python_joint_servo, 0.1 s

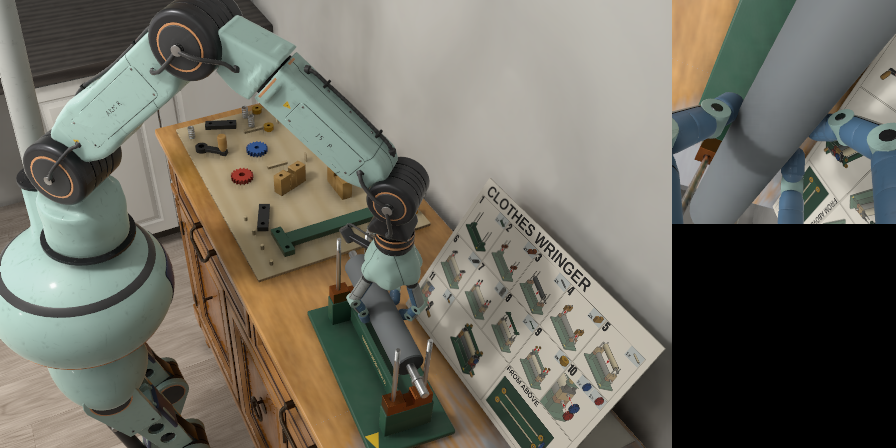R joints 46 36 90 4 52 -43, 383 -399 162, 0 1 -100, 99 -11 0, 41, tips 0 -40 147, 15 17 143, -15 17 143. Torso joints 322. Base. Camera -50 -1070 1061, 33 67 -67, 90 -44 1
arm.servo_j([0.810, 0.622, 1.565, 0.071, 0.912, -0.745])
arm.gripper.move(0.041)
arm.move_thumb(0.000, -0.040, 0.147)
arm.move_index(0.015, 0.017, 0.143)
arm.move_middle(-0.015, 0.017, 0.143)
torso.move(0.322)
base.move(0.000, 0.000, 0.000)

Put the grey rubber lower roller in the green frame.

arm.servo_j([0.805, 0.662, 1.584, 0.071, 0.849, -0.743])
arm.gripper.move(0.026)
arm.move_thumb(0.000, -0.014, 0.139)
arm.move_index(0.004, 0.002, 0.135)
arm.move_middle(-0.004, 0.003, 0.135)
